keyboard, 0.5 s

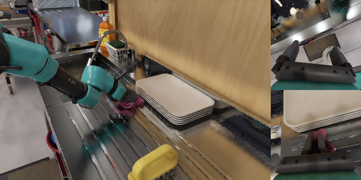R -7 452 748, 74 59 33, 41 0 -91, 15. L -496 276 803, 52 84 14, -4 18 -98, 94. Camera 1337, 1 49 87, 100 -1 0

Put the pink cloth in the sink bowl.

R> a14 f1 w24 q1 x7
